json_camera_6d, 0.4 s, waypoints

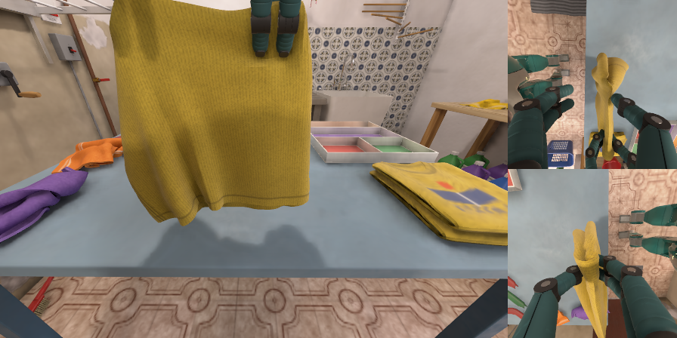R 18 -131 177, 0 86 51, -1 51 -86, 4, tips 0 -13 146, 12 7 148, -12 8 148. L -107 -142 127, 0 86 52, 1 -52 86, 54, tips 0 36 146, 12 -35 147, -12 -35 147. Base. Head 0 29. Camera 246, 0 -88 -48
{"right": {"position": [0.018, -0.131, 0.177], "rotation": [1.000, 0.002, -0.012, -0.011, 0.514, -0.858], "gripper": 0.004, "thumb": [0.000, -0.013, 0.146], "index": [0.012, 0.007, 0.148], "middle": [-0.012, 0.008, 0.148]}, "left": {"position": [-0.107, -0.142, 0.127], "rotation": [-1.000, -0.009, 0.007, 0.010, -0.518, 0.856], "gripper": 0.054, "thumb": [0.000, 0.036, 0.146], "index": [0.012, -0.035, 0.147], "middle": [-0.012, -0.035, 0.147]}, "base": [0.000, 0.000, 0.000], "head": [-0.001, 0.499]}

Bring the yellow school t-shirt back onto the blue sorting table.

{"right": {"position": [0.017, -0.099, 0.143], "rotation": [1.000, 0.001, -0.013, -0.011, 0.529, -0.849], "gripper": 0.000, "thumb": [0.000, 0.003, 0.139], "index": [0.012, -0.007, 0.142], "middle": [-0.012, -0.005, 0.142]}, "left": {"position": [-0.108, -0.113, 0.092], "rotation": [-1.000, -0.005, 0.006, 0.008, -0.529, 0.849], "gripper": 0.053, "thumb": [0.000, 0.035, 0.145], "index": [0.012, -0.035, 0.147], "middle": [-0.012, -0.035, 0.147]}, "base": [0.000, 0.000, 0.000], "head": [-0.001, 0.500]}
